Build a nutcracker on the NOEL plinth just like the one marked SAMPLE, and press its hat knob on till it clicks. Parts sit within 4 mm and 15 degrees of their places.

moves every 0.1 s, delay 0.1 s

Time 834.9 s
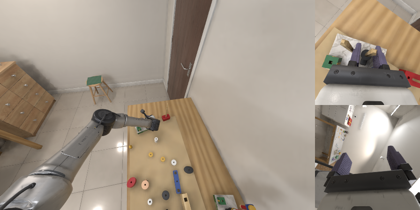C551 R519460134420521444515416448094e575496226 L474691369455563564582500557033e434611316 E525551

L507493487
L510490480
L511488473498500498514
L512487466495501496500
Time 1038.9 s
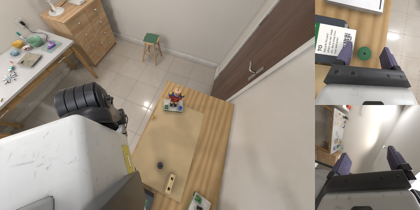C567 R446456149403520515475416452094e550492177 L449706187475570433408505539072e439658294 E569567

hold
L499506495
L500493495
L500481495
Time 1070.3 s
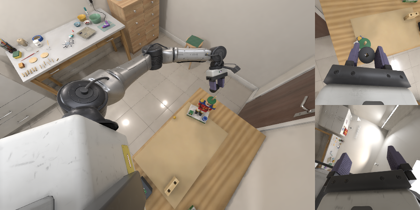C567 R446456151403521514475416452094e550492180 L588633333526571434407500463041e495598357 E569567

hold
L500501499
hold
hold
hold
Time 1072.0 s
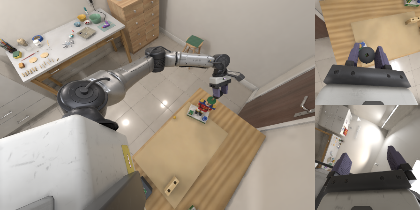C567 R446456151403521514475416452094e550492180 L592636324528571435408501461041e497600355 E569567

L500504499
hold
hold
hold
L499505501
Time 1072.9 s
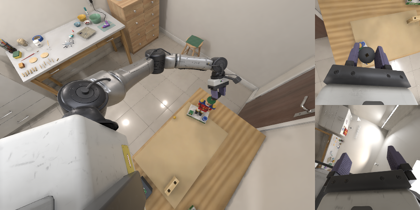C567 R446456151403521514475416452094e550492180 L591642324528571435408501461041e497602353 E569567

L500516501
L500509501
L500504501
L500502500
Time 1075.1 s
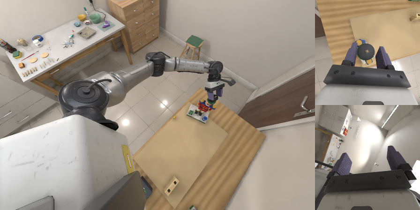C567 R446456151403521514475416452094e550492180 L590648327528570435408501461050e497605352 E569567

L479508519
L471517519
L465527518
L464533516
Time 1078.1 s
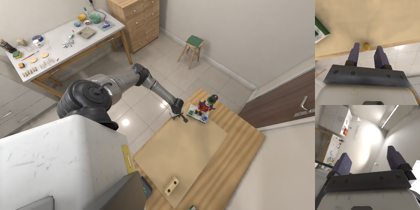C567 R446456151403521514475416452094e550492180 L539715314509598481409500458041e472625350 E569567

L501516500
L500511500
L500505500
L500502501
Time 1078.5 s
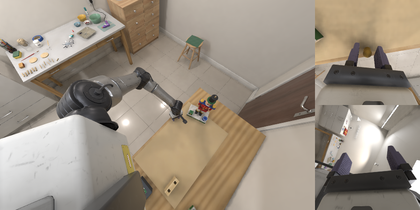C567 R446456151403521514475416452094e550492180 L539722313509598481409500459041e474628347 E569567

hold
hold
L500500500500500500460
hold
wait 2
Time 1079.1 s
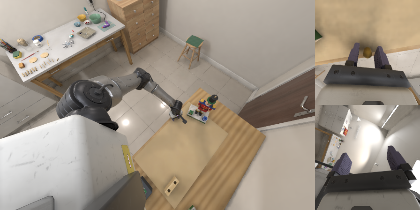C567 R446456151403521514475416452094e550492180 L539723314509598481409500459041e474629347 E569567

hold
hold
hold
hold
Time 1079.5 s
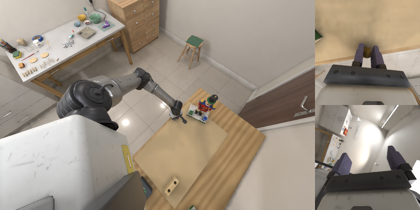C567 R446456151403521514475416452094e550492180 L539723314509598481409500459022e474629347 E569567

L500499500
L500494500
L499488500499500500500
L498480502496500498500
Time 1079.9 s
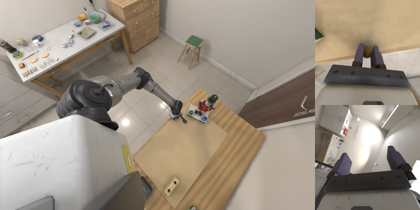C567 R446456151403521514475416452094e550492180 L539721314509598481409500459021e473628347 E569567

L498474503494501497500e490484517
L498475503494501497500
L499480502495501498500
L499489501496501499500
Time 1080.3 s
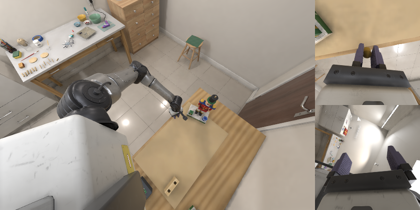C567 R445455149403521514475416452094e549491178 L537709313513595473408501460021e469622351 E569567

hold
hold
hold
hold
L499491501498501499500
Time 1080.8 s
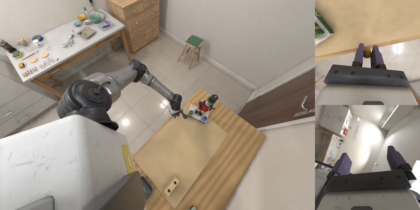C567 R445455149403521514475416452094e549491178 L537708313513595471408500460021e468620353 E569567

L498479503495501498500
L497468507491501496500
L497460507488502495500
L496455508487503495500
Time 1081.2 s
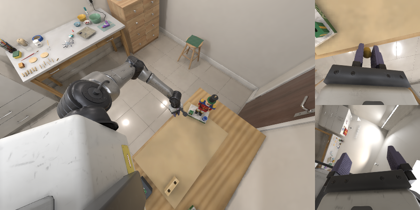C567 R445455149403521514475416452094e549491178 L536700314516592464408501461021e464616357 E569567

L495452510486503495500
L494450511485503495500
L494449510485503495500
L495449509485503495500
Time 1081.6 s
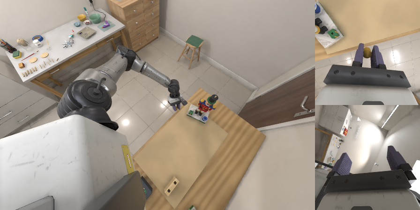C567 R445455149403521514475416452094e549491178 L534679318521581445406500465021e454606363 E569567

L495450508485503495500
L496451507485503495500
L497452507485503496500
L496451510485503496500
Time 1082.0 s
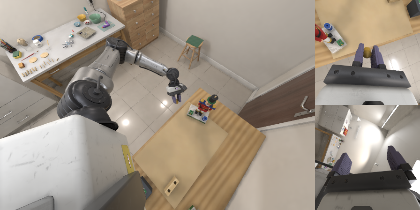C567 R445455149403521514475416452094e549491178 L532657322524565428405501469021e446597366 E569567

L495450512485503495500
L495449513485503495500
L496448512485503496500
L495448512485503497500e493484503
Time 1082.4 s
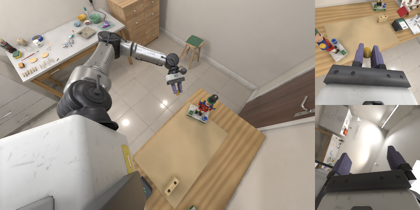C567 R445455149403521514475416452094e549491178 L530635326524547415404501473021e440590368 E569567

L494449512485503497500
L494449512484503496500
L494449511484503496500
L494449510485503497500
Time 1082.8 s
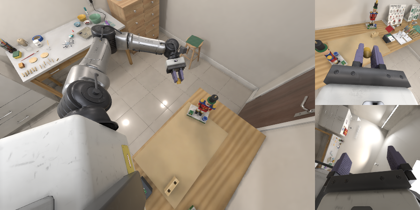C567 R446456151403521514475416452094e550492180 L528612333523525406403501476021e438585371 E569567

L494451510485503497500
L495458510487502498500
L496467509490502498500
L498476507492502499500
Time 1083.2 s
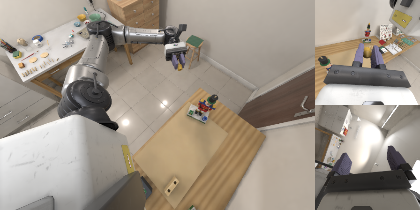C567 R446456151403521514475416452094e550492180 L526592337520504402402501480021e436582371 E569567

L499484504495501499500
L500491501
L499496500499500500500
hold
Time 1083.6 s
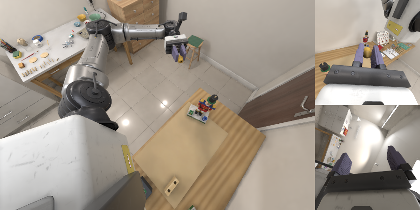C567 R446456151403521514475416452094e550492180 L525584339519496402402501481021e436581371 E569567

hold
hold
L503504500502500501500
L507507499504499501500
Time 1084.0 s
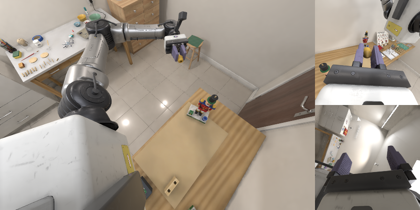C567 R446456151403521514475416452094e550492180 L525584339519496402402501481021e436581371 E569567

L512510498507498501500
L516514497510497502500
L522519495512497503500
L526522493514497503500
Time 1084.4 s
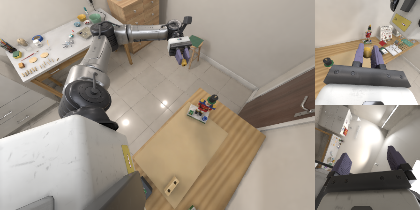C567 R446456151403521514475416452094e550492180 L530588338521506402402500479021e439583371 E569567

L529524493517496504500e523504501
L530525495518495504500e522504500
L530525495518495504500e524506499
L530527494518496505500e526506498
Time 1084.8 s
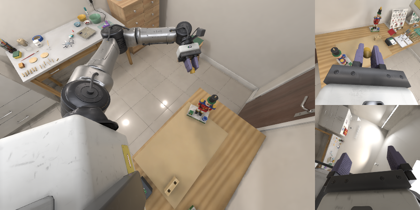C567 R446456151403521514475416452094e550492180 L544600336526533409404501473021e449587371 E569567

L530526493518496506500e527504498
L530526493518495506500
L530527494519495506500
L531526495518496506500
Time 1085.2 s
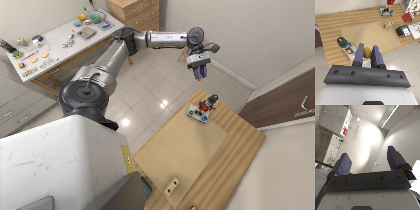C567 R445455149403521514475416452094e549491178 L556611331526559424405500467021e461588369 E569567

L531525496518496506500
L530525496518495506500
L529524496517495507500
L529524495517496508500
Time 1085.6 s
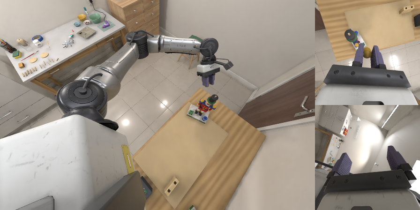C567 R445455149403521514475416452094e549491178 L570622329524579444408500461021e476589365 E569567

L529524495518496508500
L528525496517496507500
L525523497515496507500
L521519497513496506500
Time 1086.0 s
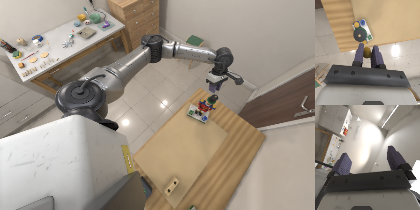C567 R445455149403521514475416452094e549491178 L582633328516593467410500456021e493589359 E569567

L515514498509498505500
L510509499506499503500
L506505499504499502500
L503503498
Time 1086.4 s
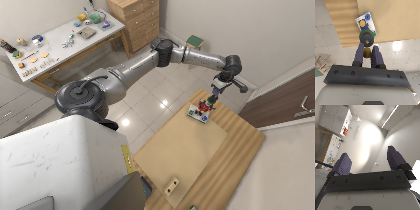C567 R445455149403521514475416452094e549491178 L588638327511597479412500453021e504588352 E569567

hold
hold
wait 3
L500499498
L501500496
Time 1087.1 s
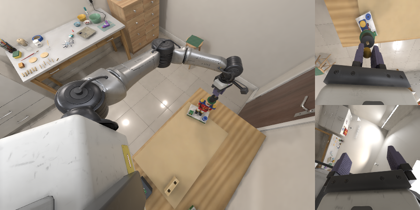C567 R445455149403521514475416452094e549491178 L589639326511598481412500453021e505588351 E569567

L502500494
L503501494
L503501495501499500500
L502502497
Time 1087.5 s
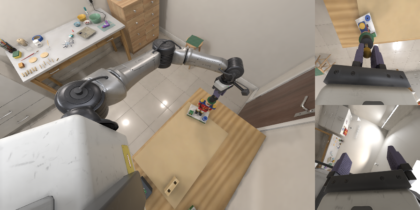C567 R445455149403521514475416452094e549491178 L590639324510598481412500453021e506589350 E569567

L501502498500500500500
L501502499
L501503499
L500506499
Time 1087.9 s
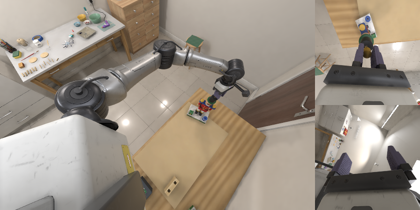C567 R445455149403521514475416452094e549491178 L591640323511598481412500452021e507589350 E569567

L499507499
L499507499
hold
hold
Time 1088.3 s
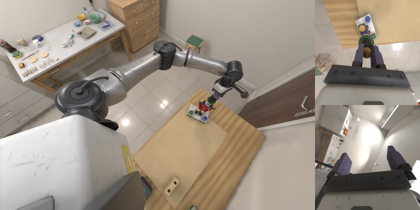C567 R445455149403521514475416452094e549491178 L590642323511598481412500452021e507590349 E569567

hold
L500503501
L499506501
L499506500
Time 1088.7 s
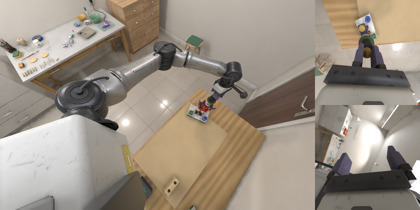C567 R445455149403521514475416452094e549491178 L590644323511598481412500452021e507591349 E569567

L499506500
L499508500
L498509500
L498510499
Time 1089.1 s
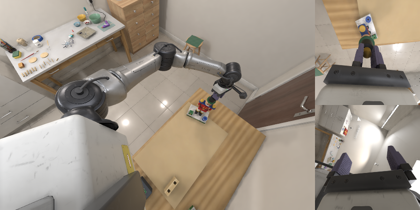C567 R445455149403521514475416452094e549491178 L591644323511598481412501452021e507591349 E569567

L498511499
hold
L497512499
hold
hold
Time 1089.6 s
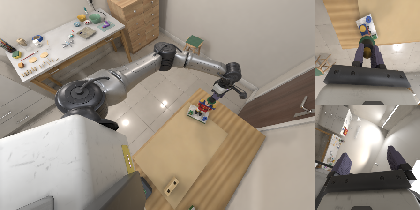C567 R445456149403521514475416452094e549492178 L591644323511598482412501452022e507591349 E569567

hold
L497508498
L497505498
L497501499
L497498499
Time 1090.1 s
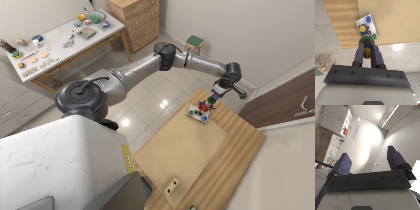C567 R445455149403521514475416452094e549491178 L591644323511598482412501452021e507591349 E569567

L499496500
L500495500
hold
hold
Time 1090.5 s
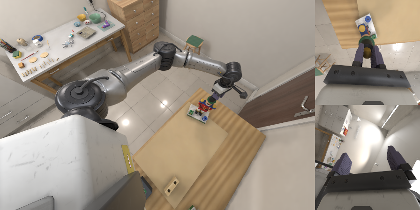C567 R445455149403521514475416452094e549491178 L590643323511598482412501452021e507591349 E569567

L500499500
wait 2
L500500500
L500502500
L500503500
L500503500500500500518
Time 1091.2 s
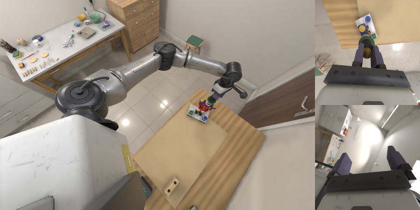C567 R445455149403521514475416452094e549491178 L591644323511598482412501452021e507591349 E569567

hold
hold
hold
hold
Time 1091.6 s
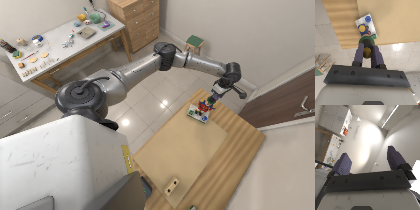C567 R445455149403521514475416452094e549491178 L591644323511598482412501452022e507591349 E569567

hold
L499500501
L499496502
L498491505
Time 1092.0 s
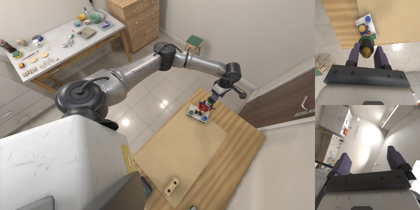C567 R445455149403521514475416452094e549491178 L590644323511598482412501452039e507591349 E569567

L497486508
L495482511
L493479514
L491479516
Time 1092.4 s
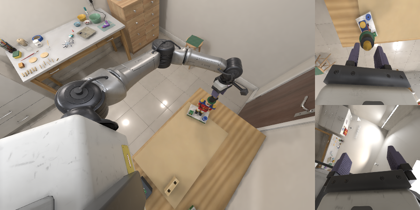C567 R445455149403521514475416452094e549491178 L589639326511598482412501452039e505588351 E569567

L491482515
L492486512
L495491508
L497496505
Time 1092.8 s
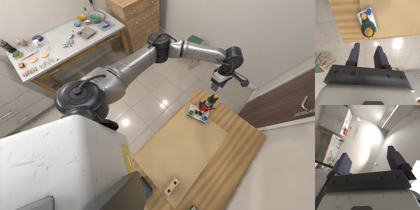C567 R445455149403521514475416452094e549491178 L585631333511598482412501452039e500584355 E569567

L499499503
hold
hold
hold
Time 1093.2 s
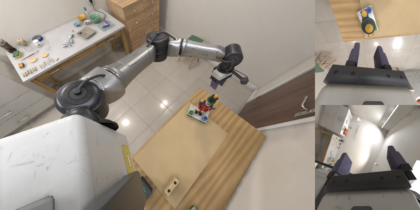C567 R445455149403521514475416452094e549491178 L584630334511598482412501452039e500584356 E569567

hold
hold
hold
hold
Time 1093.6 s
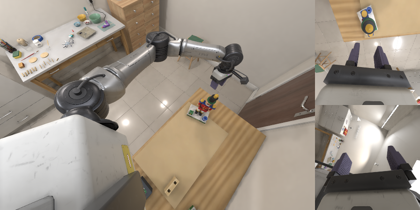C567 R445455149403521514475416452094e549491178 L585630334511598482412501452039e500584356 E569567

hold
hold
hold
hold
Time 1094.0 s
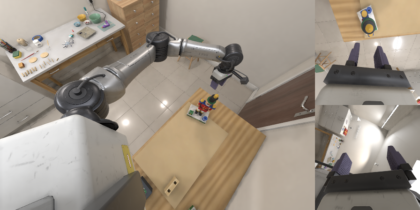C567 R445455149403521514475416452094e549491178 L585630334511598482412501452039e500584356 E569567

done
